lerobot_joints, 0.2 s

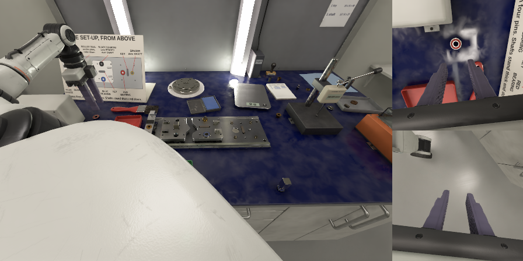R joints 125 59 -109 126 -69 89 -28, 349 -236 180, 0 0 -100, 100 2 0, 35. L joints 112 115 -97 69 77 -99 100, 137 757 77, 0 -1 -100, 56 83 -1, 42. Torso joints 376. Base. Head 52 46. Camera 120 63 487, 43 55 -72, 78 -62 0
{"right_j1.pos": 124.7, "right_j2.pos": 59.0, "right_j3.pos": -109.0, "right_j4.pos": 125.7, "right_j5.pos": -69.4, "right_j6.pos": 89.1, "right_j7.pos": -27.7, "right_grip.pos": 27, "left_j1.pos": 112.2, "left_j2.pos": 115.0, "left_j3.pos": -97.4, "left_j4.pos": 68.9, "left_j5.pos": 77.1, "left_j6.pos": -98.8, "left_j7.pos": 99.6, "left_grip.pos": 33, "t1.pos": 376.4, "forward.pos": 0.0, "left.pos": 0.0, "turn_left.pos": 0.0, "pan.pos": 51.7, "tilt.pos": 45.8}

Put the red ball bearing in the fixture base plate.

{"right_j1.pos": 125.1, "right_j2.pos": 58.9, "right_j3.pos": -108.7, "right_j4.pos": 125.4, "right_j5.pos": -68.9, "right_j6.pos": 89.5, "right_j7.pos": -27.8, "right_grip.pos": 27, "left_j1.pos": 110.6, "left_j2.pos": 115.3, "left_j3.pos": -98.4, "left_j4.pos": 64.3, "left_j5.pos": 77.5, "left_j6.pos": -95.4, "left_j7.pos": 95.7, "left_grip.pos": 33, "t1.pos": 372.0, "forward.pos": 0.0, "left.pos": 0.0, "turn_left.pos": 0.0, "pan.pos": 51.6, "tilt.pos": 45.8}
